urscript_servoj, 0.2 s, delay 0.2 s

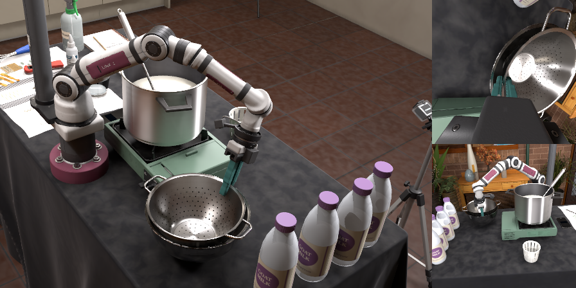R joints 56 50 67 -45 87 7, 200 -436 129, -36 -5 -93, -92 -16 36, 8. Camera -521 -1207 1044, 53 61 -59, 79 -61 7
servoj([0.9741, 0.8761, 1.1770, -0.7915, 1.5172, 0.1144])
rq_move(230)

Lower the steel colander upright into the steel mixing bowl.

servoj([0.9688, 0.8856, 1.1707, -0.8044, 1.5242, 0.1212])
rq_move(255)
